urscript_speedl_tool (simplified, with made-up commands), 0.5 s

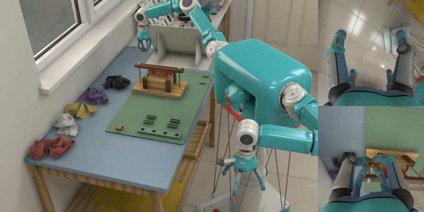R -143 1023 2080, 0 100 0, 51 0 -86, 13, tips 0 -13 121, 13 0 121, 0 13 121, -13 0 121. L 239 1008 976, 0 100 0, -84 0 54, 126, tips 0 73 123, 73 0 123, 0 -73 123, -73 0 123. Base. Camera 1224, -3 57 82, 100 6 0

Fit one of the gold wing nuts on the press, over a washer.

right: speedl(in_tool([-0.033, 0.029, -0.009, 0.00, 0.00, -0.40]), a=5)
right: rq_move(255)
right: set_thumb([0.000, 0.000, 0.000])
right: set_index([0.000, 0.000, 0.000])
right: set_middle([0.000, 0.000, 0.000])
right: set_ring([0.000, 0.000, 0.000])
left: speedl(in_tool([0.000, 0.000, 0.000, 0.00, 0.00, 0.00]), a=5)
left: rq_move(0)
left: set_thumb([0.000, 0.000, 0.000])
left: set_index([0.000, 0.000, 0.000])
left: set_middle([0.000, 0.000, 0.000])
left: set_ring([0.000, 0.000, 0.000])
set_base([0.000, 0.000, 0.000])
